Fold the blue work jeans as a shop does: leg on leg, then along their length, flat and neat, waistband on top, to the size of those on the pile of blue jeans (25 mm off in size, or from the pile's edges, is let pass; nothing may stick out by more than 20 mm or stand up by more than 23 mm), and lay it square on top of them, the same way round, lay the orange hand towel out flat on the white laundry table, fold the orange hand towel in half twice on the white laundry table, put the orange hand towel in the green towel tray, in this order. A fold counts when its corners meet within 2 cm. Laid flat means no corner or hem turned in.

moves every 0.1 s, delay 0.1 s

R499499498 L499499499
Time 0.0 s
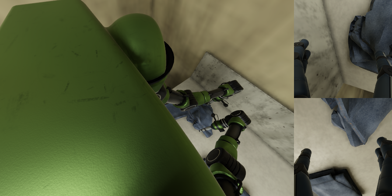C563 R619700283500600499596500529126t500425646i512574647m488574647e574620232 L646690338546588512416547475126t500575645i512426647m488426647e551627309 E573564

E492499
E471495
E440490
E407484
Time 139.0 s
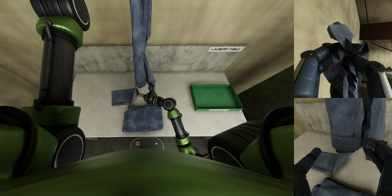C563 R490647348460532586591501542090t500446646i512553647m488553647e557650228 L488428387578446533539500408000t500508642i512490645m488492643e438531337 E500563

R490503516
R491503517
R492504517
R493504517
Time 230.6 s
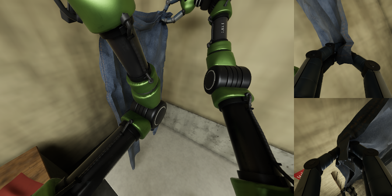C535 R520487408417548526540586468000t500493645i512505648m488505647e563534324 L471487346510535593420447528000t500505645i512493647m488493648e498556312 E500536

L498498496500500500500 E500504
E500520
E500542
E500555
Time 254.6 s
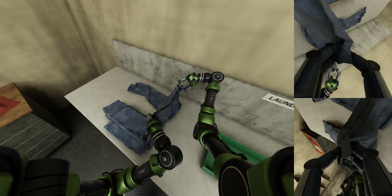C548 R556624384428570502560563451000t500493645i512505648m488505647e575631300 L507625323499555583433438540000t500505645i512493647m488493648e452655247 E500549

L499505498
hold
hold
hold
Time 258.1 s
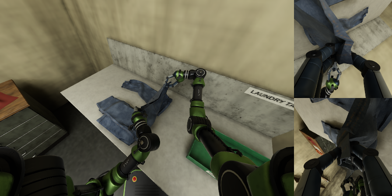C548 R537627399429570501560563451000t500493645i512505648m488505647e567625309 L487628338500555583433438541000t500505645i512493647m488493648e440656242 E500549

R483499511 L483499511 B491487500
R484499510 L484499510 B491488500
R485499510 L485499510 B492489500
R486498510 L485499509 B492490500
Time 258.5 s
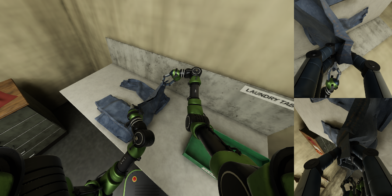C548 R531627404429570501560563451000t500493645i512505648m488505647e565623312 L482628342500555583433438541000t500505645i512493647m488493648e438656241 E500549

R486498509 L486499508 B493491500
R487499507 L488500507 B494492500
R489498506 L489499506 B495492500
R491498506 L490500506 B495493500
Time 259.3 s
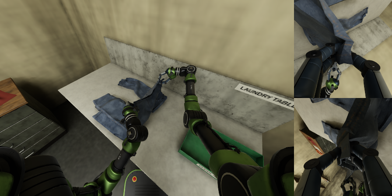C548 R524627409429570502560563451000t500493645i512505648m488505647e562619315 L475628348500555583433438541000t500505645i512493647m488493648e438656240 E500549

hold
hold
hold
L499499499
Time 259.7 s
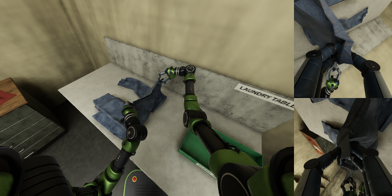C548 R524627410429570502560563451000t500493645i512505648m488505647e562618315 L474628348500555583433438541000t500505645i512493647m488493648e438656240 E500549

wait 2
L500498498
hold
R501501497 L502501497
R504505495 L504504496
R509510492 L508510492499501501500
R513514489 L511515489
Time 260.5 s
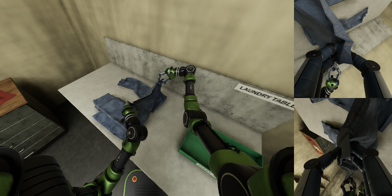C548 R524627409429570502560563451000t500493645i512505648m488505647e562619315 L475628348500555583433438541000t500505645i512493647m488493648e438656240 E500549

R517520486501500501500 L515521485
R520524483 L519525482499501501500
R522528482 L522528480499502502500
R523530481 L524530479
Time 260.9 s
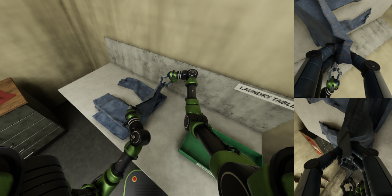C548 R529633405428570502560563451000t500493645i512505648m488505647e564623311 L479634344500556583434438542000t500505645i512493647m488493648e435656238 E500549

R525531480501501500500 L524531479499502502500
R524531479 L524531478499502502500
R525530478501500501500 L524531478499502502500
R524530477501500501500 L524531479499502502500
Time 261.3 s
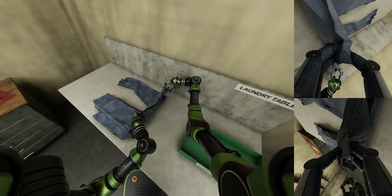C548 R537644399428569503559564451000t500493645i512505648m488505647e566629305 L487644337501557583436437544000t500505645i512493647m488493648e432656236 E500549

R524531477 L524531480499502502500
R524531478 L525531480499502502500
R524531479 L524530479499502502500
R524531480501500501500 L523530479
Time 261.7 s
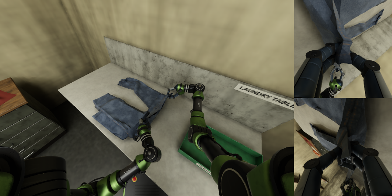C548 R545654392427568504559565452000t500493645i512505648m488505647e569634298 L495655331501557582438436545000t500505645i512493647m488493648e430656238 E500549

R523530481 L523530479499502501500
R523531481 L523531480499502501500
R523530480 L524531480499502502500
R523530480 L524530481499502502500
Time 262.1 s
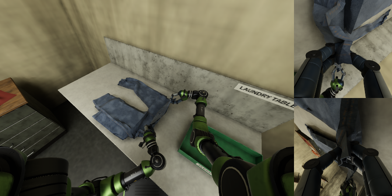C548 R552664386427568505558566452000t500493645i512505648m488505647e571637294 L503665324501558582440435547000t500505645i512493647m488493648e431656239 E500549

R523530480501500500500 L524530481499502502500
R523531480 L524530481499502502500
R522528481 L522528482499502501500
R519525483500500500500 L519526484498502501500
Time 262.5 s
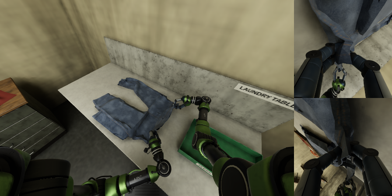C548 R560674380426567506557567453000t500493645i512505648m488505647e574639290 L511675318501558581443434548000t500505645i512493647m488493648e435656242 E500549

R514519486 L514521487499502501500
R511514490500500500500 L510516490
R506508493 L506510493
R503504496
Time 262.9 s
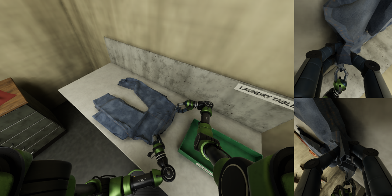C548 R566682375426567506557567453000t500493645i512505648m488505647e576639288 L516683314502559581445433550000t500505645i512493647m488493648e439656243 E500549

L501502498499500500500
hold
hold
L499499499
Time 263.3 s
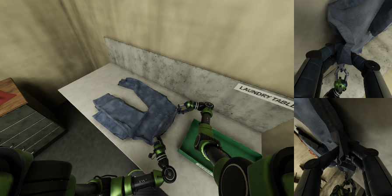C548 R567683374426567506557567453000t500493645i512505648m488505647e576639288 L518684313502559581445433551000t500505645i512493647m488493648e440656243 E500549

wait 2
B496495500
B488484500
R501498498 B480473500
R504498496501500501500 B477469500
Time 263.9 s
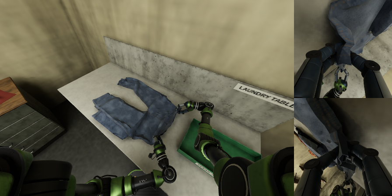C549 R568683374426568505558567453000t500493645i512505648m488505647e579639286 L519684312503560580445434551000t500505645i512493647m488493648e442656241 E500549

B480473500
B488484500
hold
hold
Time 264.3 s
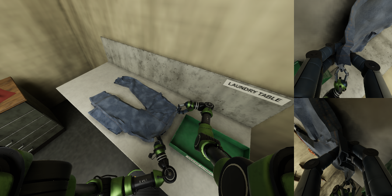C548 R565683376425566506556568453000t500493645i512505648m488505647e574639291 L516684314502559581446433550000t500505645i512493647m488493648e437656245 E500549

hold
hold
hold
hold
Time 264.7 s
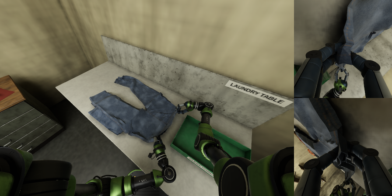C548 R567683374426567506557567453000t500493645i512505648m488505647e578639287 L518684313502560580445434551000t500505645i512493647m488493648e441656242 E500549

hold
hold
hold
hold
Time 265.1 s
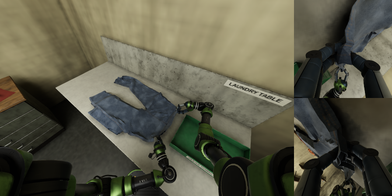C548 R567683375426567506557568453000t500493645i512505648m488505647e576639289 L517684313502559580445433551000t500505645i512493647m488493648e439656243 E500549

hold
hold
L499498498
L499498499
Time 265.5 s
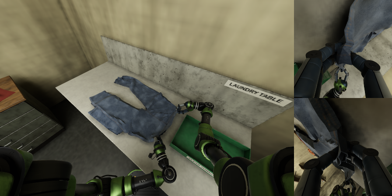C548 R567683375426567506557568453000t500493645i512505648m488505647e577639288 L518684313502559580445434551000t500505645i512493647m488493648e440656243 E500549

L499499499
R499501500 L499502498
R500504500 L500504497
R500507501 L500507495
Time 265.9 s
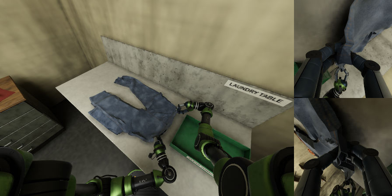C548 R567683375426567506557567453000t500493645i512505648m488505647e577639288 L518684313502559580445434551000t500505645i512493647m488493648e440656243 E500549

R501508501 L500508495
R501507501 L500508495
R501505500 L500506496
hold
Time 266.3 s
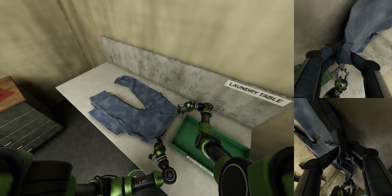C548 R567686375426567506557568453000t500493645i512505648m488505647e578638290 L518687312502559580445433551000t500505645i512493647m488493648e440656243 E500549

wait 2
R499499500
hold
L499498499
hold
